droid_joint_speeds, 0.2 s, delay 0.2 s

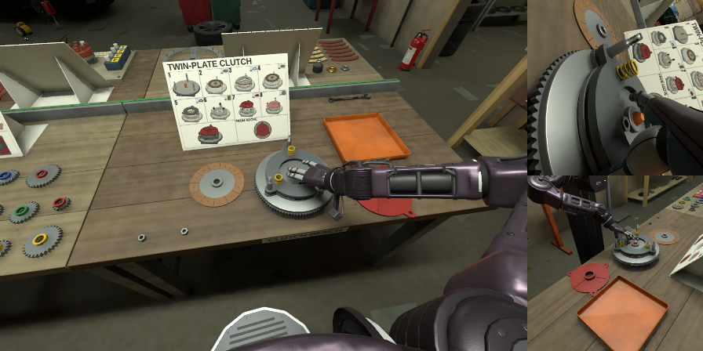R joints 85 73 -120 124 21 -38 44, 441 -244 915, 23 -24 -94, 78 62 4, 81, tips 11 16 107, 23 120 82, 4 129 86, -13 65 104, -32 103 71. Torso joints 723. Base. Head -13 52. Camera 123 -18 1438, 60 -14 -79, -23 -97 0

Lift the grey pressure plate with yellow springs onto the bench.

[0.00, -0.01, 0.00, 0.00, 0.00, -0.01, 0.00, 0.13, 0.006, 0.045, -0.032, 0.000, 0.000, 0.000, 0.000, 0.000, 0.000, 0.000, 0.000, 0.000, 0.000, 0.000, 0.000, 0.000, 0.000, 0.000, 0.00, 0.00, 0.00]
